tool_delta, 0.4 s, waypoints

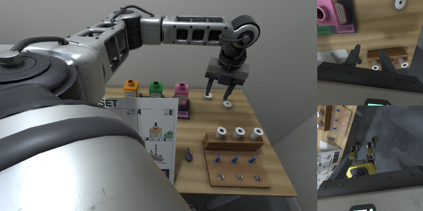R 291 131 -64, 0 100 0, 62 0 -78, 110. L 204 354 364, 0 100 0, 93 0 -37, 50. Base. Head 52 49. Camera 535, 0 75 66, 100 0 0

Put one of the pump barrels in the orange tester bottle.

R500500500 L444648522500500536500 B500500500 E499500
